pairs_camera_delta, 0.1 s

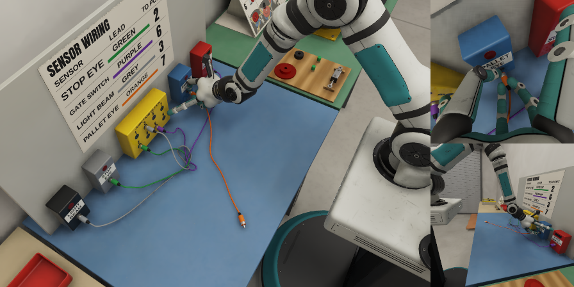R -71 -171 1218, -57 -8 82, 66 55 51, 17, tips 0 -16 147, 113 -37 129, 11 13 147, -11 13 147, -113 -37 129. Base. Camera 958, -1 -58 -82

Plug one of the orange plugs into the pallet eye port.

position x=-3 y=-2 z=+1 grip=+3 thumb thumb_x=+0 thumb_y=+0 thumb_z=+0 index index_x=+0 index_y=+0 index_z=+0 middle middle_x=-28 middle_y=-4 middle_z=-14 ring ring_x=+28 ring_y=-4 ring_z=-14 little little_x=+0 little_y=+0 little_z=+0
